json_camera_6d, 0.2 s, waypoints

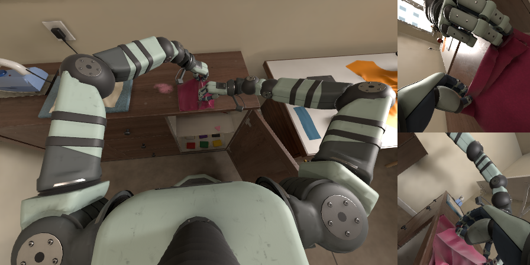R 17 -150 589, -59 29 75, -80 -31 -51, 0, tips 14 37 102, 20 48 104, 5 46 103, -9 36 47. L 7 -261 649, -3 12 99, -99 10 -4, 0, tips 14 -36 102, 19 -48 105, 6 -47 104, -8 -36 47. Camera 1327, 0 -42 -91
{"right": {"position": [0.017, -0.150, 0.589], "rotation": [-0.085, 0.907, -0.413, -0.802, -0.308, -0.512], "gripper": 0.000, "thumb": [0.014, 0.037, 0.102], "index": [0.020, 0.048, 0.104], "middle": [0.005, 0.046, 0.103], "ring": [-0.009, 0.036, 0.047]}, "left": {"position": [0.007, -0.261, 0.649], "rotation": [0.103, 0.988, -0.117, -0.994, 0.099, -0.042], "gripper": 0.000, "thumb": [0.014, -0.036, 0.102], "index": [0.019, -0.048, 0.105], "middle": [0.006, -0.047, 0.104], "ring": [-0.008, -0.036, 0.047]}}

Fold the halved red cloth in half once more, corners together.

{"right": {"position": [0.022, -0.145, 0.602], "rotation": [-0.085, 0.907, -0.413, -0.746, -0.333, -0.577], "gripper": 0.000, "thumb": [0.015, 0.047, 0.098], "index": [0.019, 0.040, 0.102], "middle": [0.005, 0.041, 0.102], "ring": [-0.009, 0.036, 0.047]}, "left": {"position": [0.012, -0.256, 0.660], "rotation": [0.104, 0.988, -0.116, -0.994, 0.100, -0.041], "gripper": 0.000, "thumb": [0.015, -0.048, 0.097], "index": [0.018, -0.040, 0.102], "middle": [0.005, -0.041, 0.101], "ring": [-0.008, -0.036, 0.047]}}
